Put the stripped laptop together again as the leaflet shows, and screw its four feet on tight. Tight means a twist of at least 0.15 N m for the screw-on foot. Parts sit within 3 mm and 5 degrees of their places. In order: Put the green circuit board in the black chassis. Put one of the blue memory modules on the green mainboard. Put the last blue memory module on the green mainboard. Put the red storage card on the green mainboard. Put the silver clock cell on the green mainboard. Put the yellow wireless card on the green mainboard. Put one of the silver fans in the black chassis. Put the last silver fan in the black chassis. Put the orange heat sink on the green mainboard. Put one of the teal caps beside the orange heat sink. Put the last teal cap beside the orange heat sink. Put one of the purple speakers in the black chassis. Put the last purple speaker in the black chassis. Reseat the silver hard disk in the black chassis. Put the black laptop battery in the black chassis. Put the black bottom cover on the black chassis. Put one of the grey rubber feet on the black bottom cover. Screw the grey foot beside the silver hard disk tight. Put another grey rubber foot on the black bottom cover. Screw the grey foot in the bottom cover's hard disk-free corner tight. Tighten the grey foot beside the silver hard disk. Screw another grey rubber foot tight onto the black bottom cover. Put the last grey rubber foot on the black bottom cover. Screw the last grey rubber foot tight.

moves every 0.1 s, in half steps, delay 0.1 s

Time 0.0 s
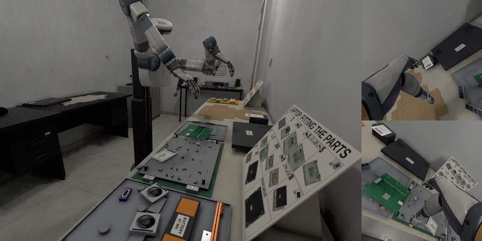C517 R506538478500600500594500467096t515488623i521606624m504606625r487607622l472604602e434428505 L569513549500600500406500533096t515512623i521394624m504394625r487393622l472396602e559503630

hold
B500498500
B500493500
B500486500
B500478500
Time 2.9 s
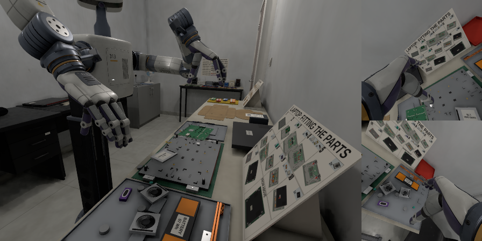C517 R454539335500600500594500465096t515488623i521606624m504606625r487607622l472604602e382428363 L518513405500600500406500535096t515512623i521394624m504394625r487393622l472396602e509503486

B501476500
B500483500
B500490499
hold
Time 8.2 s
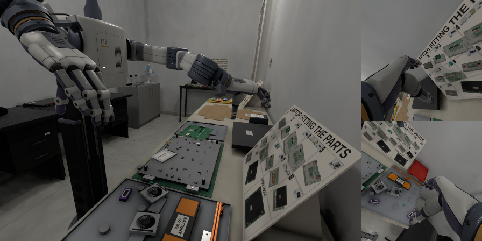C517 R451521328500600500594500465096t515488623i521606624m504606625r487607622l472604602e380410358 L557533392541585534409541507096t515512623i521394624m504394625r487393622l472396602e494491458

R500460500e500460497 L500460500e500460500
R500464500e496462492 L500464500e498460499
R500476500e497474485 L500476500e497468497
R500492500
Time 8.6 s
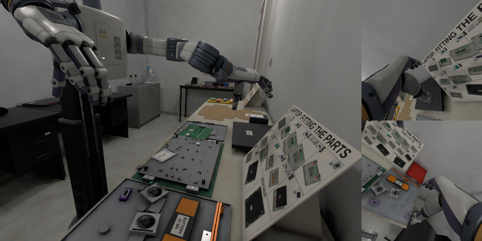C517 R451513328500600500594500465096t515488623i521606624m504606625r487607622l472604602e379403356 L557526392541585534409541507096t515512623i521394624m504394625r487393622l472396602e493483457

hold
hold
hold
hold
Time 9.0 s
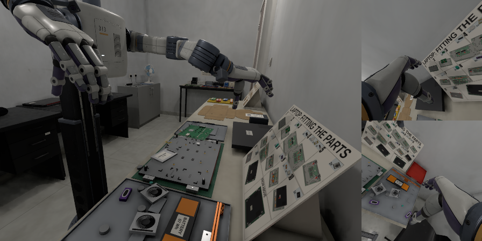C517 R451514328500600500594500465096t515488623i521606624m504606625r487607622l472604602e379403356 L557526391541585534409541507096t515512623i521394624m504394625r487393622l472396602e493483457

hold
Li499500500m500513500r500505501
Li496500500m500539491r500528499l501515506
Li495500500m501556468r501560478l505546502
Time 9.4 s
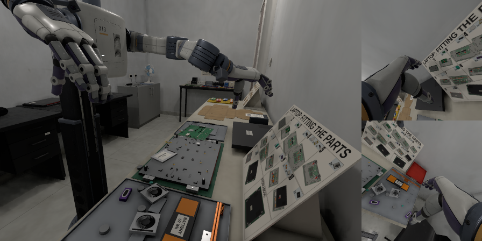C517 R451513328500600500594500465096t515488623i521606624m504606625r487607622l472604602e379403356 L557526392541585534409541507094t515512623i520394624m504412624r487403623l472399604e493483457

Li496500500m502545454r502558452l507563477
Lm502521461r504532448l506545454
Lr502506468l503516461
Ll501501482
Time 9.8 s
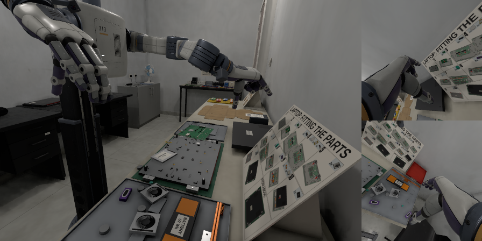C517 R451513328500600500594500465096t515488623i521606624m504606625r487607622l472604602e379403356 L557526392541585534409541507072t515512623i516395624m506456576r490460569l478462567e493482457

Lr500500498l500499494
L499504504502504501500t500499500r500500499l501500496
L495510512502510504500l500499497
L492516525501518508500t500498501i500502501e542512559
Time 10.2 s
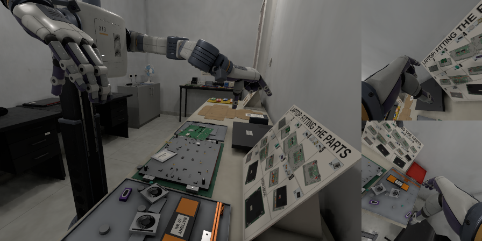C517 R451513328500600500594500465096t515488623i521606624m504606625r487607622l472604602e379403356 L557527392541585533409540510071t515511623i516395624m506456575r490460566l479461560e495483460

L486522538501526511500l500500499
L484528550500530513500t500497501i499503501
L483530551501532514500t500498501
L482530545501532514500t500496501i500502500
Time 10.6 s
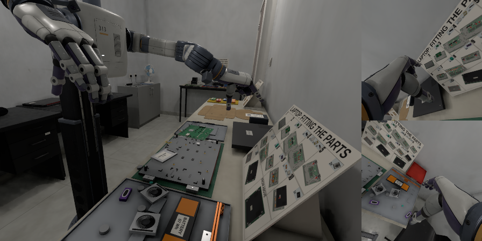C517 R451513328500600500594500465096t515488623i521606624m504606625r487607622l472604602e379403356 L553532401539588525410532529067t515509624i515398625m506456575r490460566l478461559e506486479

L481530541501532514500t500492502i500506502m500500498r500500499l500500499
L479530543501532514500t500497501i500502501m500500499r499500500l501500500
L479528543501532514500t500492501i500509502m500500498r500500499l501500499
L481530547501534514500t500501499i500501500m500500501r500500501l500500501e514498583
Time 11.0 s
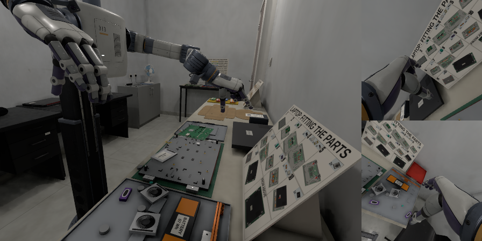C517 R451513328500600500594500465096t515488623i521606624m504606625r487607622l472604602e379403356 L549539410536592517417523550057t515503626i515404627m506456573r490460565l479461559e511488497

L483528548501532514500t500495501i500506501m500500499r500500499l500500499
L483528548501532514500t500505499i500491498m500500501r500500501l500500501
L482530545501532514500t500501499i500493498
L482530545501532514500
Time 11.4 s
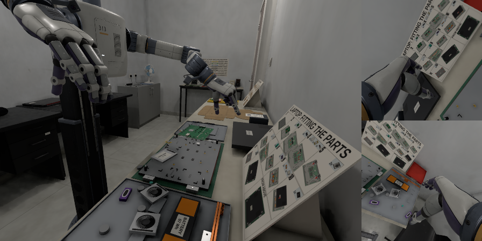C517 R451513328500600500594500465096t515488623i521606624m504606625r487607622l472604602e379403355 L545545420530595510429515569058t515503625i515404627m506456574r490460566l479461560e512488514

L482530545501532514500t500499499i500500499
L482528545501534514500t500497499i500503499
L481528547501534514500t500497500
L481528547501532514500t500496500i500504500
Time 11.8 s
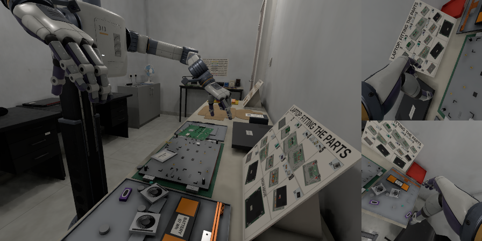C517 R451513328500600500594500465096t515488623i521606624m504606625r487607622l472604602e379403355 L540551429522597505447508584054t516500624i515406625m506456574r490460566l479461560e510487528

L480530546501532514500t500493501i500506501r500500499l500500499
L481528547501532514500t500498500i500503500r500500499
L483530548501532514500t500497499i500502499e493474536
L484530547501532514500t500491500i500509500m500500499r500500499
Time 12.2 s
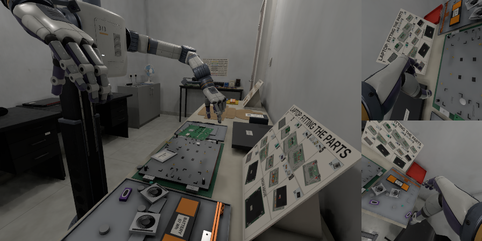C517 R451513328500600500594500465096t515488623i521606624m504606625r487607622l472604602e379403355 L536558439513599501468503595047t516495624i515411625m506456574r490460565l478461559e508483538

L485528542501532514500t500500499i500502496m500500501r500500501l500500501
L485528540501530514500t500500494i500501494
L486526535502528513500t500496499i500503500m500500499r500500499l501500500
L488522529502524510500t499503499i499498499m500500499r499500500
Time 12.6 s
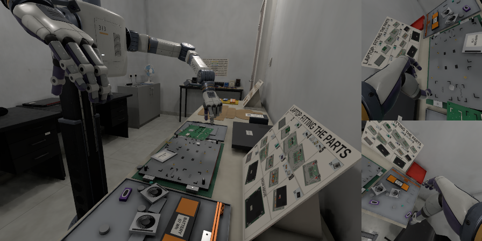C517 R451513328500600500594500465096t515488623i521606624m504606625r487607622l472604602e379403355 L532564448504600501489500599041t516491621i515415621m506456574r490460566l479461560e507482542

L491514523501520508500t499501496i499499497r499500500
L494508516500512506500t500494497i500505498r500500499
L496504507500506503500t500500498i500499499m500500501r501500500
Lt500501498i500498498r500500501
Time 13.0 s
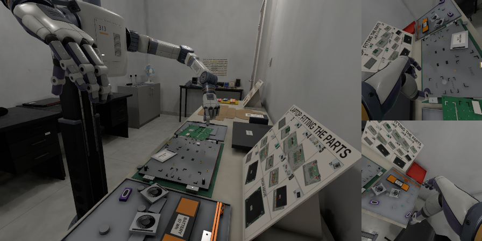C517 R451513328500600500594500465096t515488623i521606624m504606625r487607622l472604602e379403355 L531566451500600500499500600036t515488619i515418620m506456574r490460565l479461559e505485544

Lt499503498i500497498r500500501
Lt500501498
L497502503500502500500i500500499
L495504512500510500500
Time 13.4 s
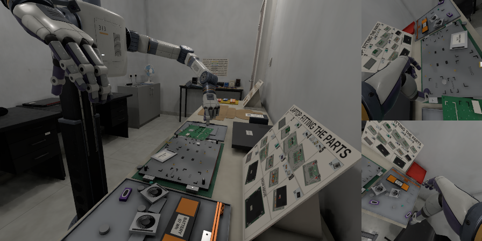C517 R451513328500600500594500465096t515488623i521606624m504606625r487607622l472604602e379403355 L531566451500600501500499600041t515491617i515415618m506456574r490460566l479461559e505485544

L495506522500520500500t500500499i500501499
L494508532500530500500
L492510538500534500500t500498500i501502500
L490510539500536500500t500495500i501505500m500500498r500500498l500500499
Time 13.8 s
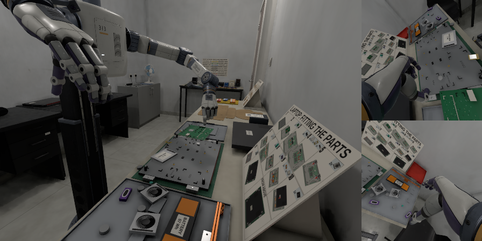C517 R451513328500600500594500465096t515488623i521606624m504606625r487607622l472604602e379403355 L529567457500600501519499598040t515491616i515416617m506456574r490460566l479461559e503488547

L490510539500538500500t500499499i500500499m499500500r499500500l500500501
L490510539500538500500t500497500i500502500m500500499r500500499l500499500e496506507
L490512539500538500500t500501497i500498498m500500501r500500501l500500501
L492510538500538500500t500498500i500503500m501500500l500500499
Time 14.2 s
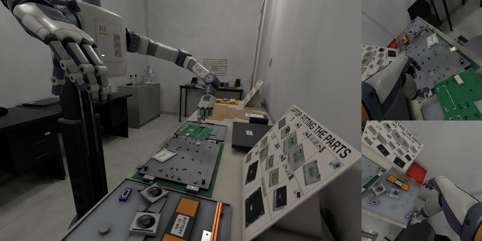C517 R451514328500600500594500465096t515488623i521606624m504606625r487607622l472604602e379403356 L527570465501600500545500589035t515488616i516418616m506456574r490460565l479461559e502490549

L490510539500536503500t500502499i500499497m500500501l500501500
L489510541502536501500t500499500i500501500
L490510539500536500500t500495499i500504499m500500498r500500498l501500499
L492510535500538500500t500499496i500500498m500501500r500499500l501500500e502500494
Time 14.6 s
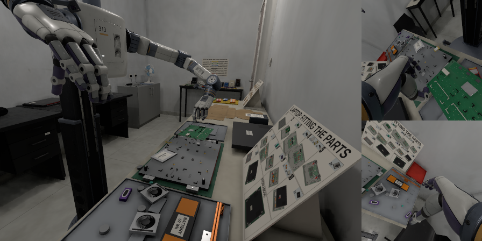C517 R451513328500600500594500465096t515488623i521606624m504606625r487607622l472604602e379403356 L525572474500600500567500574033t515487615i516420615m506456574r490460566l479461559e501492550

L493510530500538500500t500498500i500503499m500500499r500500499
L492510528500536500500t500504499i500498497m500500501r500500501l500500501
L491512532502536501500t500501500i500499500
L490508531503538500500t500496498i500503499m500500499r500500499l500499499
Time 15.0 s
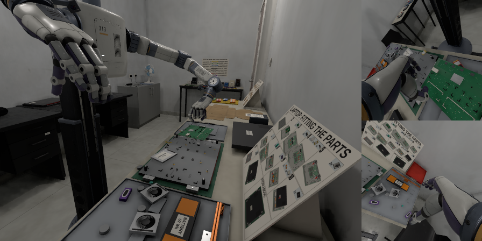C517 R451513328500600500594500465096t515488623i521606624m504606625r487607622l472604602e379403356 L523574480500600499585500553034t515487613i516420612m506457574r490460566l479461559e502492548

L490508531501538498500t500499497i500499499m500500501r500500501l500499500
L491508529500536500500t500497499i500504498m500500499r500500499l500500499e505496494
L490510528502536501500t500501497i500498497m500500501r500500501l500500501
L491510526502536501500t500498500i500502500m500500499r500500499l501500500
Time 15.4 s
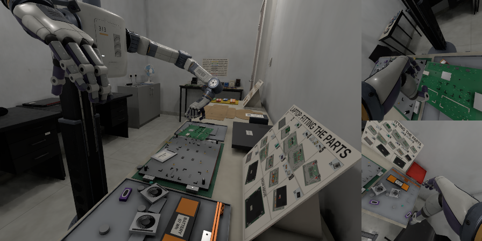C517 R451513328500600500594500465096t515488623i521606624m504606625r487607622l472604602e379403356 L521576487500600500596500528029t515484610i516423611m506456573r490460565l478461559e503492547

L491510526500536500500t500502498i500499498m500500501r500500501l500500501
L494510526500536500500t500500501i500501499
L493508523500538500500t500501498i500499497
L492508522502538501500t500498499i500502499r500500499
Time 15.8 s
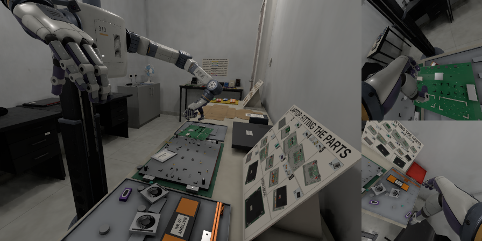C517 R451513328500600500594500465096t515488623i521606624m504606625r487607622l472604602e379403356 L519578492500600499600500501030t515485609i516422609m506457574r490460566l478461560e503492546

L492508522503536500500t500500498i500500499r500500499e504492493
L492508522501536498500t500498500i500502500m500500499
L490506521500536500500t501499498i500500499m499500500r500500501
L490508521500532500500m499500500
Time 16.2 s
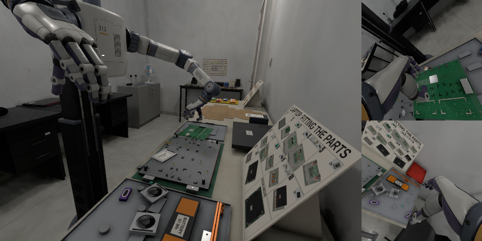C517 R451513328500600500594500465096t515488623i521606624m504606625r487607622l472604602e379403356 L517579497500600500597500474028t516483608i516424608m506456574r490460566l478461560e503491545

L493506520500526500500m500500501
L496506515500520500500m501500500
L498504509500514500500
hold
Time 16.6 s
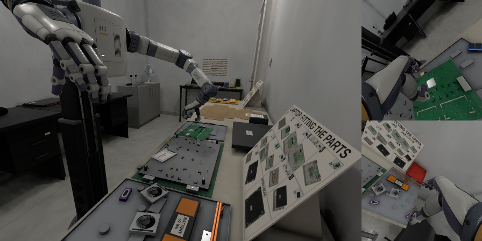C517 R451513328500600500594500465096t515488623i521606624m504606625r487607622l472604602e379403356 L516581500500600499591499459028t516483606i516423607m506456574r490460566l478461560e503491546

hold
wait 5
L500510500i500501500
L501522498t500498500i500502500
L503536497t500497500i500503500r500500499l501500499
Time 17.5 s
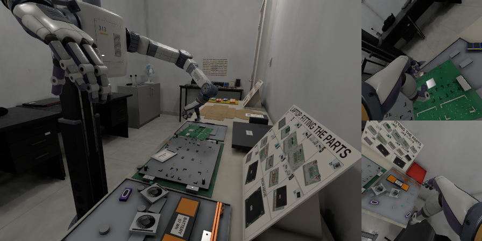C517 R451513328500600500594500465096t515488623i521606624m504606625r487607622l472604602e379403356 L516582500500600500591500459027t516483606i516424607m507457574r490460566l478461560e503493545

L504542495500502500500l501500500
L503540497t500497499i500503499m500500499l500500499e505516475
L503534497500502500500t500499500i500501500m499500500l500500501
L503526500t500499500i500503500l500500499
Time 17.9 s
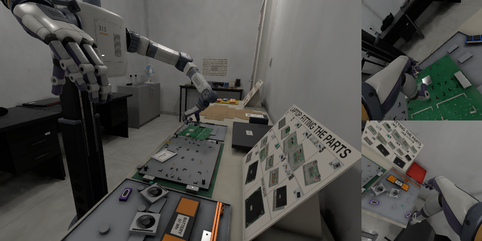C517 R451513328500600500594500465096t515488623i521606624m504606625r487607622l472604602e379403355 L517590499500600500591500458022t516479606i517427607m507456574r490460566l479461559e504496540

L502520501i500500501m500500501r500500501l500500501
L502510501t500498500i500503500m500500499r500499500l500500499
Lt500501500i500499500m501500500r500500501l500500501
Lt500501500i500499500
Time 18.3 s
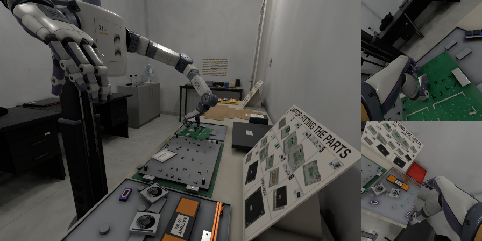C517 R451513328500600500594500465096t515488623i521606624m504606625r487607622l472604602e379403355 L517594499500600500591500458020t516478606i517429607m506456574r490460566l478461559e504498539

Lm500500501
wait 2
L501502498
L503506497500502500500
L503508497
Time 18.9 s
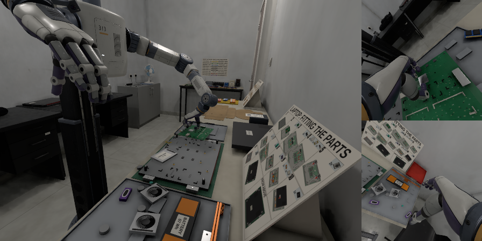C517 R451513328500600500594500465096t515488623i521606624m504606625r487607622l472604602e379403355 L517594499500600500591500458022t516479606i517428607m506457575r490460567l478461560e504498539

L501508498
L503506500
L500506500
L500506500
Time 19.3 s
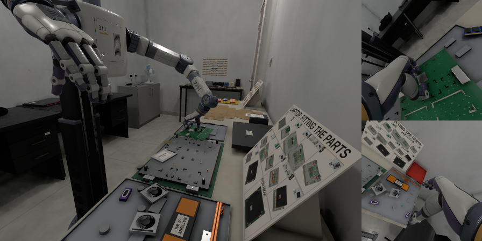C517 R451513328500600500594500465096t515488623i521606624m504606625r487607622l472604602e379403355 L518595499500600500590500457022t516479606i517428607m506457575r490460567l478461560e504499538

L500506500
L502504501
L500504500
L500506500
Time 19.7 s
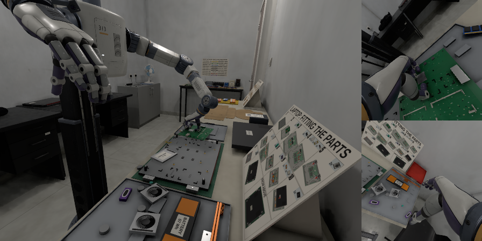C517 R451513328500600500594500465096t515488623i521606624m504606625r487607622l472604602e379403355 L518596499500600500590500457022t516479606i517428607m506457575r490460567l478461560e504500537

L500500500i500499501
hold
hold
hold
